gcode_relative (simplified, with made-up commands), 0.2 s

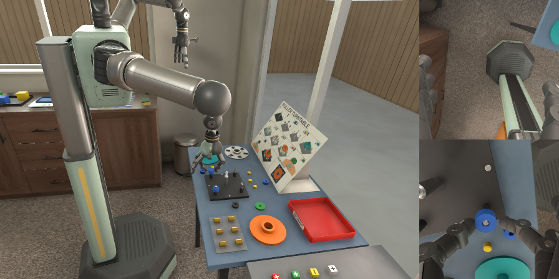R 413 -244 61, 0 0 -100, -94 35 0, 27, tips 0 -25 145, 23 78 145, 0 20 146, -23 78 145. L 421 269 415, 0 0 -100, 0 -100 0, 126, tips 0 76 145, 23 -74 147, 0 -74 147, -23 -74 147. Base. Camera 91 -1064 696, 31 82 -48, 94 -34 4

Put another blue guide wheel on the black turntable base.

T1 G91 G1 X-7.0 Y26.3 Z10.6 A0.1 B0.0 C-4.3 S40.0
T1 M100 (thumb) 0.0 -4.0 -0.2
T1 M100 (index) 0.0 15.1 -8.1
T1 M100 (middle) 0.0 2.1 0.6
T1 M100 (ring) 0.0 15.1 -8.1
